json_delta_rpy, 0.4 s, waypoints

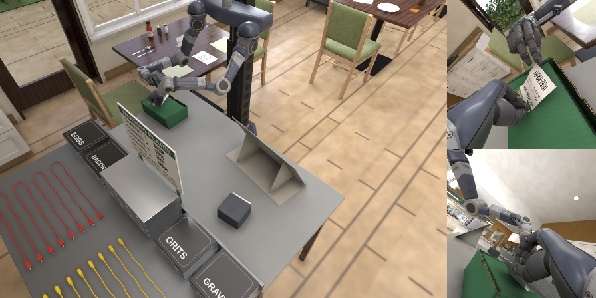R 507 -130 914, 22 87 -44, 10 42 90, 17, tips 18 31 124, 24 63 125, 6 63 125, -10 40 66, -22 39 59. L 583 -48 876, 1 -2 -100, -18 98 -2, 0, tips 16 -45 123, 24 -49 125, 6 -46 123, -10 -41 61, -22 -40 55. Base. Camera 1334 1195 2035, -49 -46 -75, -68 73 0

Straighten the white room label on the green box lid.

{"right": {"position": {"x": 0.0, "y": -1.8, "z": 0.6}, "rotation": {"roll": -0.1, "pitch": 0.1, "yaw": 0.0}, "grip": 0.19, "thumb": {"thumb_x": -2.4, "thumb_y": -0.9, "thumb_z": 0.2}, "index": {"index_x": 0.1, "index_y": 0.1, "index_z": 0.0}, "middle": {"middle_x": 0.0, "middle_y": 0.2, "middle_z": 0.1}, "ring": {"ring_x": 0.0, "ring_y": 0.1, "ring_z": 0.0}, "little": {"little_x": 0.1, "little_y": 0.0, "little_z": 0.0}}, "left": {"position": {"x": 1.1, "y": 4.4, "z": -11.6}, "rotation": {"roll": 1.0, "pitch": 0.2, "yaw": 0.2}, "thumb": {"thumb_x": 1.9, "thumb_y": -17.4, "thumb_z": -7.3}, "index": {"index_x": -2.4, "index_y": 9.3, "index_z": -3.7}, "middle": {"middle_x": -0.9, "middle_y": 6.2, "middle_z": -2.9}, "ring": {"ring_x": 0.0, "ring_y": -1.0, "ring_z": -1.0}, "little": {"little_x": 0.1, "little_y": -0.1, "little_z": 0.1}}, "base": {"forward": 0.1, "left": 0.2, "turn_left": 0.0}}
